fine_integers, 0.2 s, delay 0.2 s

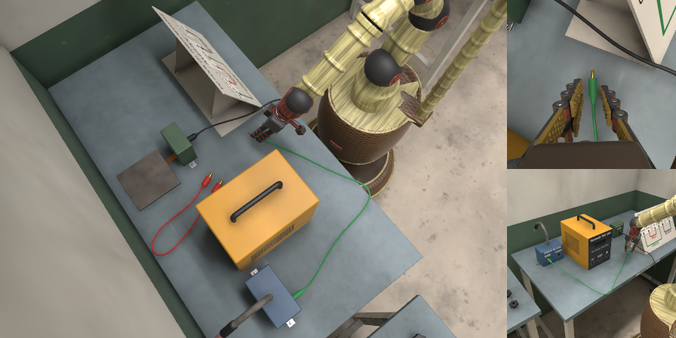R 451 -189 871, 23 -36 -90, -96 -25 -15, 28. Base. Camera 883 223 2136, -23 -25 -94, -66 75 -4
45097,-18868,87075,22949,-18311,6252,2759,0,0,0

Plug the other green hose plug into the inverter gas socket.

45276,-18888,84478,22616,-18562,6372,2758,10,-2,-2
